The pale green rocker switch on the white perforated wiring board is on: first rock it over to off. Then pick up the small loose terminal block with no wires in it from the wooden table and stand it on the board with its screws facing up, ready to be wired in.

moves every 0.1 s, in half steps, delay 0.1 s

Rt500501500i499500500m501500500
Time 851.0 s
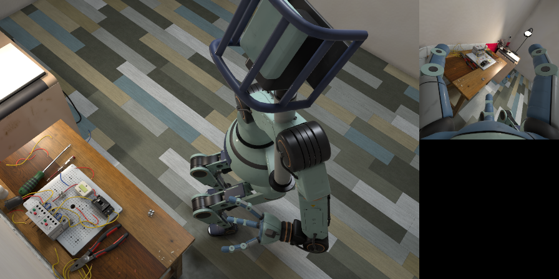C557 R526765350402507518518504598142t500418647i571541647m429541647e561683368

R514496498497498500500t500512500i490494500m510494500
R535490494490498498500
R560484494483496496500t500510499i491495499m509495499
R583478493478494492500t500507499i491495499m509495499
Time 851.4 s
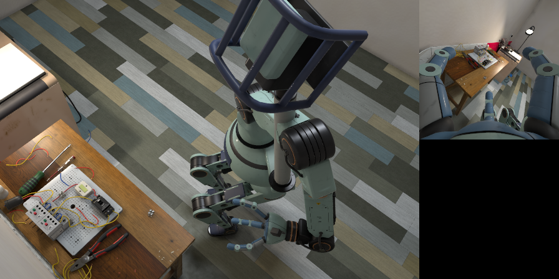C557 R531764349402509516517509598125t500429647i561535647m439535647e564682369

R602470497474492491500t500506500i490495500m510495500
R613466507471492488500t500505500i490494500m510494500
R616464517468492487500t500506500i491495500m509495500
R614462527468494487500t500507500i496497500m504497500
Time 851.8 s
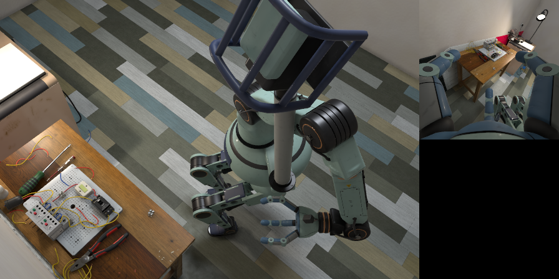C557 R555758350402520507512528595103t500437647i550529647m450529647e576676378

R612458539469496485500t500508500i497498500m503498500
R605454547470498483500t500500501
R593450558467502483500t500503500i489494499m511494499
R582446567466504481500t500503500i499499500m501499500
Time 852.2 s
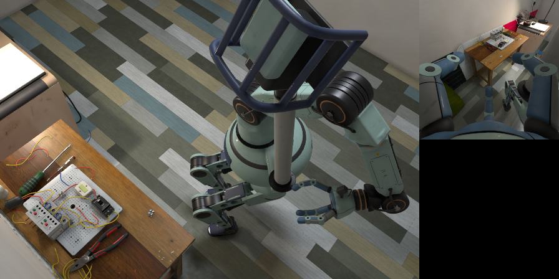C557 R579749359405532497513548587093t500442647i546526647m454526647e586668393

R569442575466508479500t500505499i501501500
R551438580468514477500t500503500
R534434581467518476500
R517430580468522475500m499501500
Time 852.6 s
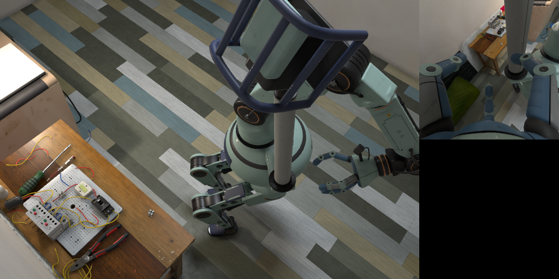C557 R593736376412546493528565570088t500447646i545526646m455526647e585658409

R503432578471526472500
R493434576474528469500
R485436573477530467500
R478440571480530467500
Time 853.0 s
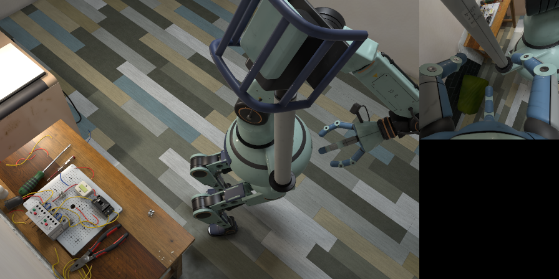C557 R593722393423564496555569548088t500448647i545526646m455526647e570649424

R473442570483532467500
R469444568486532465500
R464448566488532463500
R459452563490534464500
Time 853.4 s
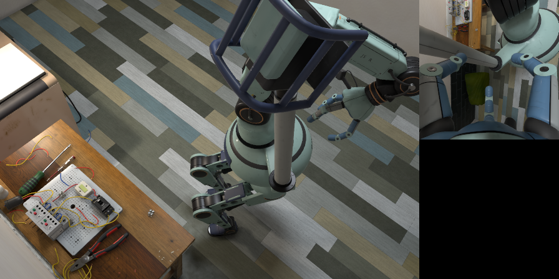C557 R587708410446584502582552522088t500448647i545526646m455526647e540645438

R455456559493534464500
R451460557496534464500
R447464555499534464500
R443468550500534463500
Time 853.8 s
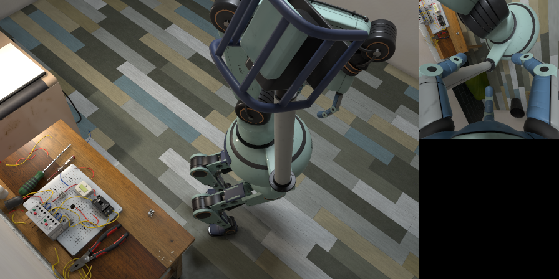C557 R578701422470595508595530500088t500448647i545526646m455526647e520648446

R442472543500536463500
R438476539500538466500
R435482531500540469500
R433486520497540471500
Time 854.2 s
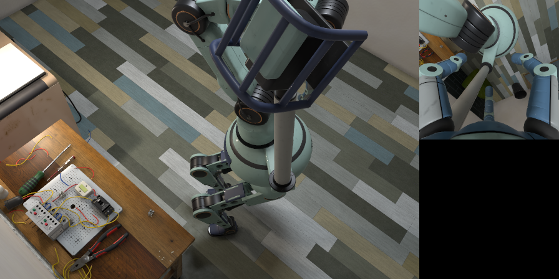C557 R566695431500599512596503473088t500448647i545526646m455526647e496661459

R436492507493542477500
R439498496491542486500
R442504486491542495500
R445508478488542502500
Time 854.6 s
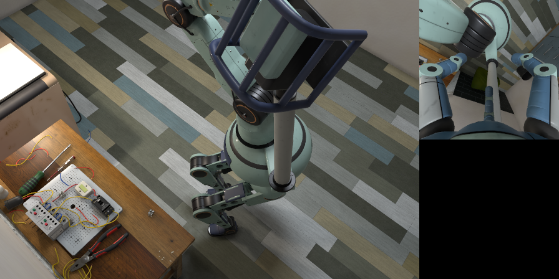C557 R552694431519598503582486444088t500448647i545526646m455526647e489676481

R446510473488542507500
R445514468489540512500
R445518468492540515500
R442522468493538516500
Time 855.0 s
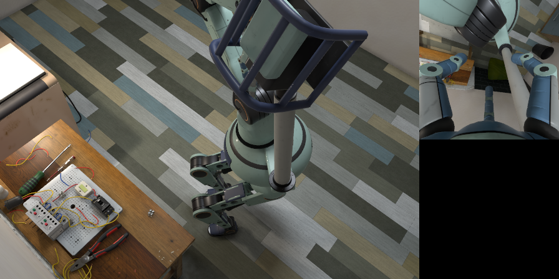C557 R541696425513599490561484423088t500448647i545526646m455526647e504678501

R437526469493538519500
R436528470494538521500
R430534470494538521500
R427538472492536522500
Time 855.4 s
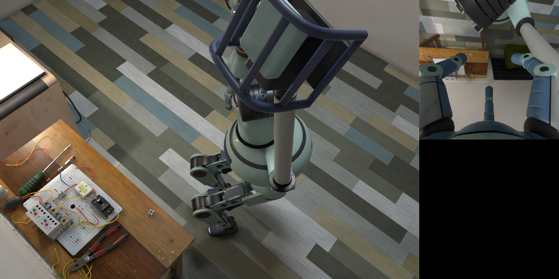C557 R525703418495599484535487407088t500448647i545526646m455526647e536672509

R425542477492534525500
R422544479494534524500
R419544482492532522500
R419546485492530522500
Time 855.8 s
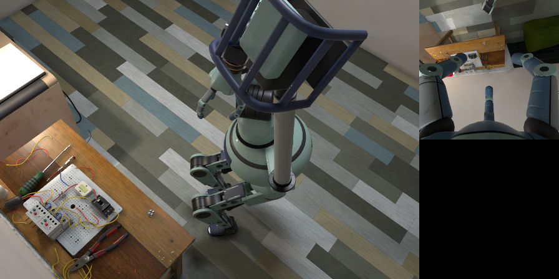C557 R510711413478596483515486402088t500448647i545526646m455526647e552667505

R413548487492530522500
R412548488492528522500
R409550491491528521500
R407552492491526518500
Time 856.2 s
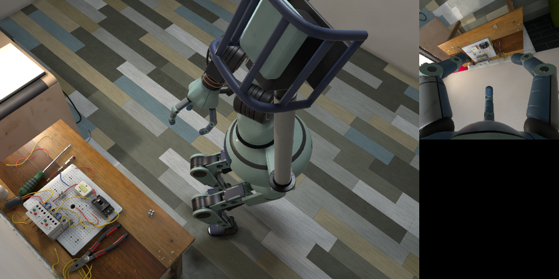C557 R491721411460590485494481402088t500448647i545526646m455526647e568660491

R404554492492526515500
R404554492489524512500
R403558490486522509500
R400562490487522506500
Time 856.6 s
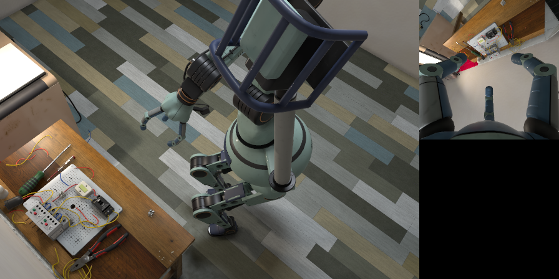C557 R470732409450585487477472407088t500448647i545526646m455526647e567650470

R401566492486522502500
R403570493484522500500
R405572493483520501500
R407578495482520500500
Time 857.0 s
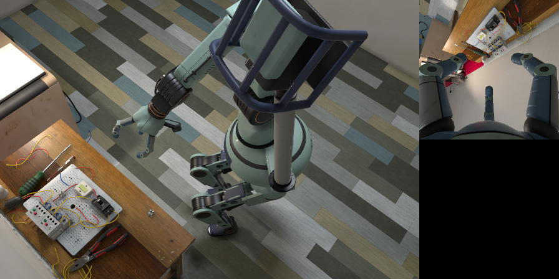C557 R446749407447584486460461417088t500448647i545526646m455526647e541644447

R408580496482520500500
R408582499480518498500
R411584499480516498500
R412584501480518498500
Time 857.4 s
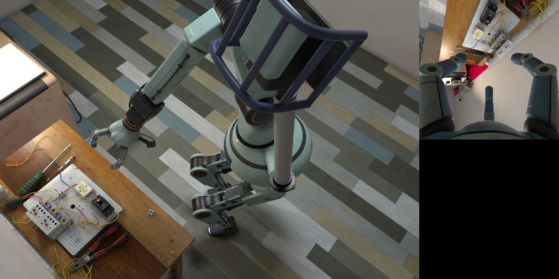C557 R428764406446583483449452428088t500448647i545526646m455526647e521648439

R412588504479518500500
R413588505479516500500
R413590508477514501500
R414588507476514502500
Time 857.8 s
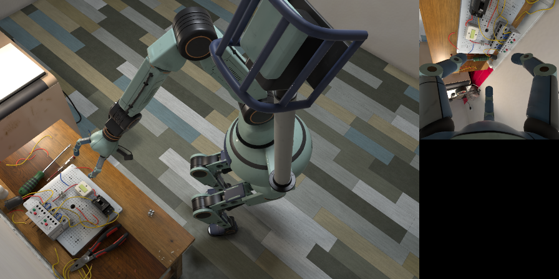C557 R409783407445580477440443444088t500448647i545526646m455526647e496660434

R420582504477512504500
R427574504480510504500
R440560503483508504500
R457544502485504504500
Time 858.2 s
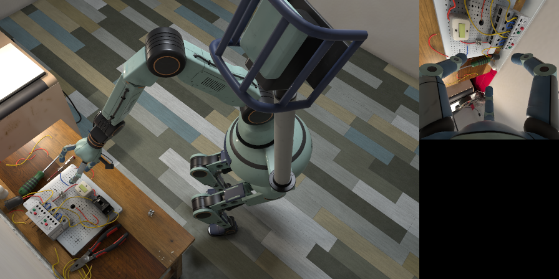C557 R392799408441575470436434460088t500448647i545526646m455526647e477677435

R476526499490502503500
R492512496
hold
hold
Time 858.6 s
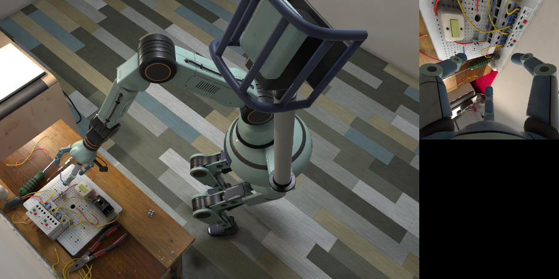C557 R387803408440572466437431465088t500448647i545526646m455526647e471685436

hold
hold
R495512497
R491528492
R484546487
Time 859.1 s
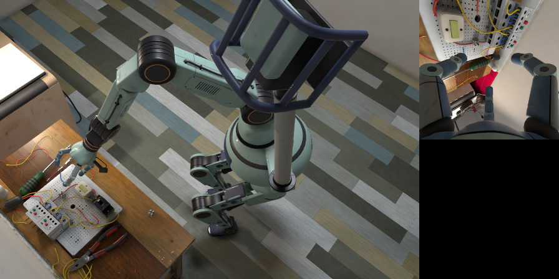C557 R386806407440572466437431465088t500448647i545526646m455526647e470687435

R481556484
R484554487
R489546491
R495534497
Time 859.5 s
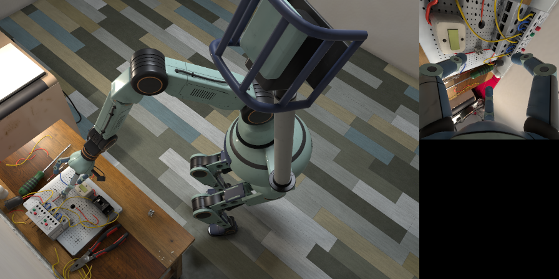C557 R383818404440572466437431465088t500448647i545526646m455526647e464698433

R499524498
R500516500
R500512500
hold
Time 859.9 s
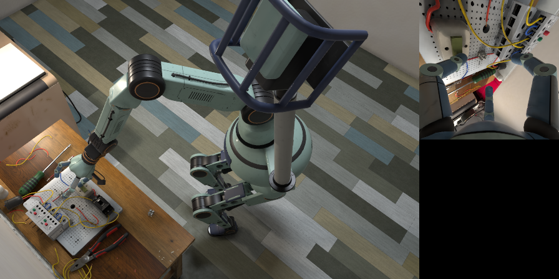C557 R382822404440572466437431465087t500449647i545526646m455526647e463701433

hold
Rt500497500
hold
R500500500t500505500i495497500m505497500
R500486500499500498500t500512500i490494500m510494500
R504470499496502495500i490494500m510494500
R529470497492504491500t500512500i490494500m510494500
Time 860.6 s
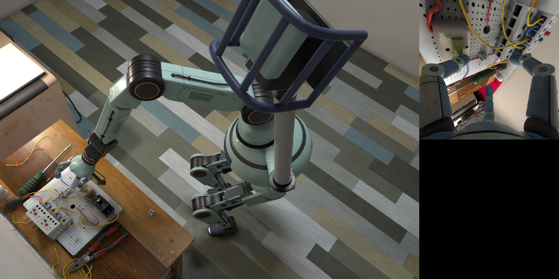C557 R382821404440572466437431465078t500455647i541524646m459524647e463700433

R555484493488504489500t500510500i490494500m510494500
R579498488486504486500t500505500i491495500m509495500
R596510484484504484500t500504500i496497500m505498500
R604516483484504484500
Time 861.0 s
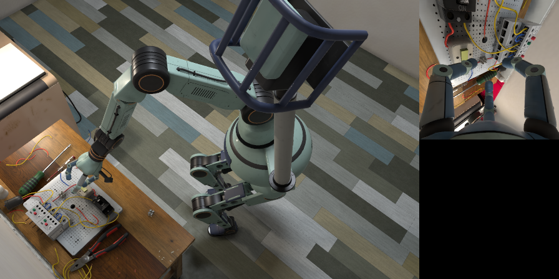C557 R394817403445574462430434473050t500468647i529517647m471517647e467693433

R605518485484504484500t500507498i494496498m507496498
R605520485486504483500t500502499i497498499m503498499
R605518485486504483500t500499500i499500500m500499500
R602516485484504484500t500497501
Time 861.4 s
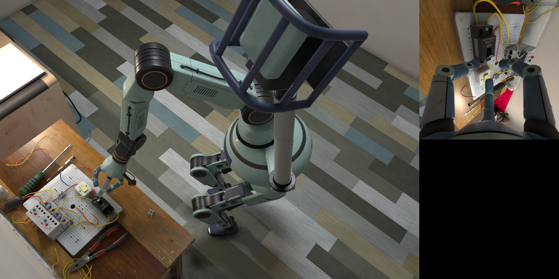C557 R417821400452576456422440483039t500473645i524514645m476514646e469689432

R604518483483504483500i502501501m498501501
R604518483482504481500
R605518485480506480500
R596518487479506478500
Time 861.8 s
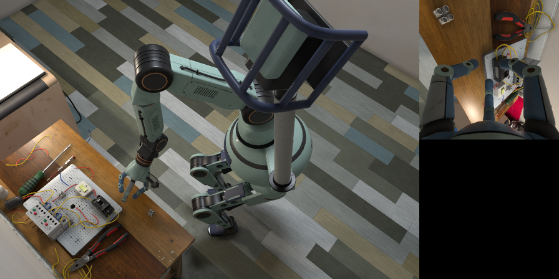C557 R440825396460576448414449492044t500470646i526515646m474515647e468691431

R583516487479506478500
R560510491483504483500
R542506494487502488500
R521504498
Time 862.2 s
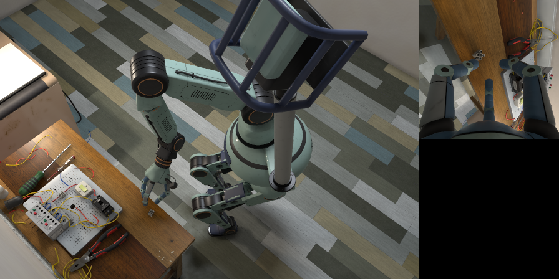C557 R460828393469573439407463504044t500470646i526515646m474515647e464697432

hold
R500502500500500500500
hold
hold
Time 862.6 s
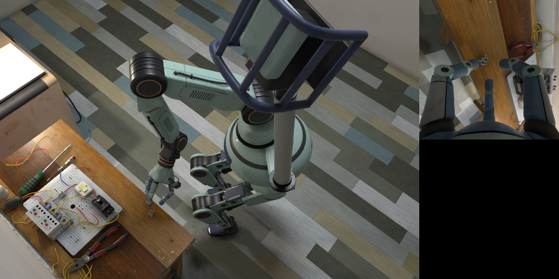C557 R461828393470572437406465504044t500470646i526515646m474515647e464698432

R495508491500498500500
R492516481500496500500
R491522476500496500500
R491524476500496500500
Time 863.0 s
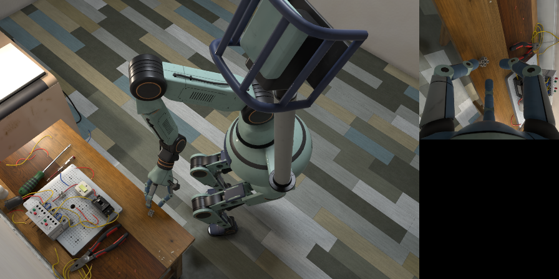C557 R461830391471572437406465503044t500470646i526515646m474515647e464699430

R490522479
R493520482
R494518487
R495516488
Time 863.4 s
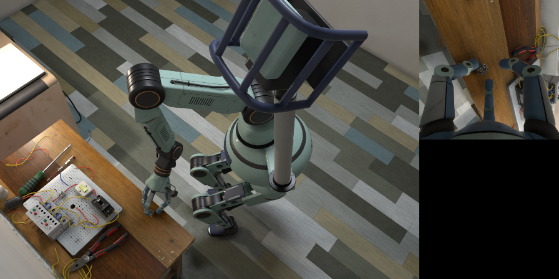C557 R459836386472572436406465501044t500470646i526515646m474515647e462705426

R498508494
hold
hold
hold
